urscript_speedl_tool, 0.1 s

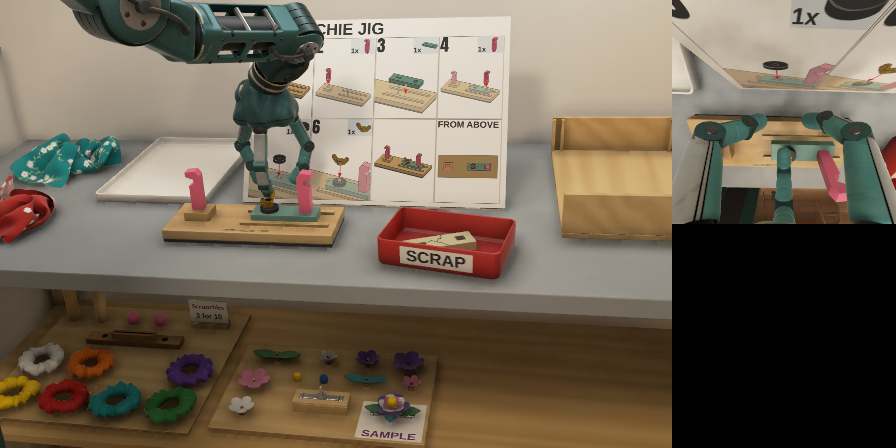R -127 477 1173, 0 100 0, 77 0 -64, 49, tips 0 -32 152, 29 17 152, -28 16 153. Camera 541, -3 43 90, 100 6 0

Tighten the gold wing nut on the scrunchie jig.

speedl(in_tool([-0.010, 0.005, -0.046, 0.00, 0.00, 0.00]), a=5)
rq_move(177)
set_thumb([0.000, -0.016, 0.000])
set_index([0.000, 0.000, 0.000])
set_middle([-0.010, 0.003, 0.001])
